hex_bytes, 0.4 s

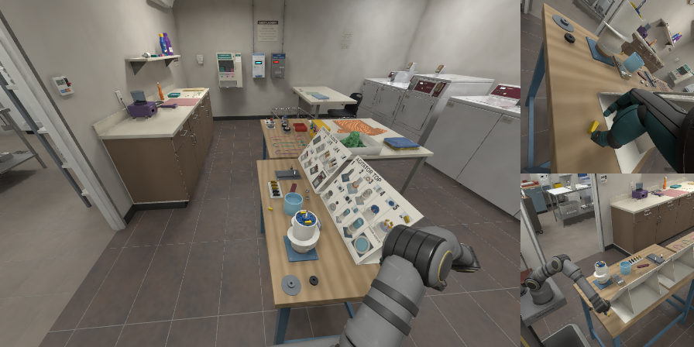R 467 665 365, 0 100 0, -67 1 74, 19, tips 13 17 104, 13 62 105, 5 36 62. Base. Camera 719, 0 56 83, 100 0 0

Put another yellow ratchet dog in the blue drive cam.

7DF822852800800800C3B800800800800800800800800800800800800
